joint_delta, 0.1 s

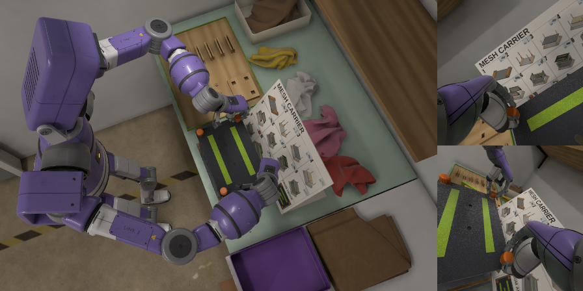R joints 86 29 -82 63 101 -52 -45, 578 -79 189, 0 -1 -100, 35 94 -1, 18, tips 15 30 124, 24 63 125, 6 62 125, -10 41 60. L joints 76 42 -80 107 30 -84 85, 508 152 190, 0 0 -100, -95 -32 0, 18, tips 17 -30 124, 24 -62 125, 6 -63 125, -10 -40 59. Torso joints 505. Base. Camera 454 -413 1414, -2 35 -94, 100 -8 -5

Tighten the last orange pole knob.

R525545433623332603854484t503522492i498490496m499490495r500501497 L527571469509568702274485t500479493i498511496m500510497r500500498 B500500500
